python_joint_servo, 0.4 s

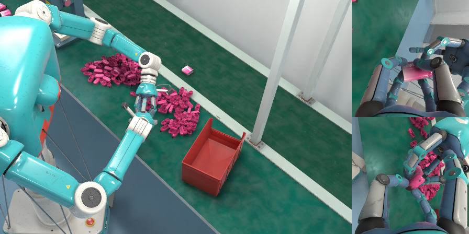R joints 56 26 -60 92 80 -51 64, 437 64 133, 1 73 -68, 100 -2 -1, 10, tips 0 -13 114, 76 0 122, 0 11 114, -75 0 122. L joints 35 40 -39 95 -80 61 -16, 437 90 121, -5 -84 -54, 69 -42 59, 21, tips 0 16 121, 17 0 122, 0 -18 123, -19 0 122. Torso joints 449. Camera 539 -938 1376, 1 64 -77, 100 2 3
right.servo_j([0.979, 0.460, -1.050, 1.607, 1.391, -0.889, 1.113])
right.gripper.move(0.010)
right.move_thumb(0.000, -0.013, 0.114)
right.move_index(0.076, 0.000, 0.122)
right.move_middle(0.000, 0.011, 0.114)
right.move_ring(-0.075, 0.000, 0.122)
left.servo_j([0.612, 0.698, -0.687, 1.654, -1.403, 1.068, -0.276])
left.gripper.move(0.021)
left.move_thumb(0.000, 0.016, 0.121)
left.move_index(0.017, 0.000, 0.122)
left.move_middle(0.000, -0.018, 0.123)
left.move_ring(-0.019, 0.000, 0.122)
torso.move(0.449)

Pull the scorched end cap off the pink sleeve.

right.servo_j([0.985, 0.483, -1.047, 1.638, 1.377, -0.906, 1.146])
right.gripper.move(0.000)
right.move_thumb(0.000, 0.008, 0.093)
right.move_middle(0.000, -0.018, 0.083)
right.move_ring(-0.076, 0.000, 0.122)
left.servo_j([0.616, 0.708, -0.693, 1.637, -1.415, 1.082, -0.278])
left.gripper.move(0.006)
left.move_thumb(0.000, -0.008, 0.104)
left.move_index(-0.019, 0.000, 0.093)
left.move_middle(-0.001, 0.020, 0.092)
left.move_ring(0.019, 0.000, 0.092)
